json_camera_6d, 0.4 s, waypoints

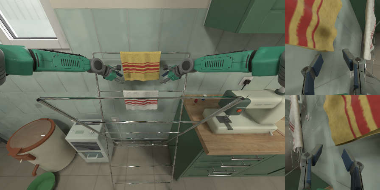R 138 -114 714, -50 17 85, 33 -87 37, 46. L -143 -113 716, 50 17 85, 33 87 -37, 46. Base. Head 0 39. Camera 1490, 0 -77 -63
{"right": {"position": [0.138, -0.114, 0.714], "rotation": [-0.801, -0.462, -0.380, 0.328, -0.871, 0.367], "gripper": 0.046}, "left": {"position": [-0.143, -0.113, 0.716], "rotation": [0.802, -0.462, -0.378, 0.327, 0.870, -0.370], "gripper": 0.046}, "base": [0.000, 0.000, 0.000], "head": [0.001, 0.680]}

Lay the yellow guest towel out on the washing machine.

{"right": {"position": [0.137, -0.122, 0.715], "rotation": [-0.801, -0.467, -0.374, 0.335, -0.868, 0.366], "gripper": 0.046}, "left": {"position": [-0.142, -0.117, 0.715], "rotation": [0.802, -0.462, -0.377, 0.327, 0.869, -0.371], "gripper": 0.046}, "base": [0.000, 0.000, 0.000], "head": [0.000, 0.680]}
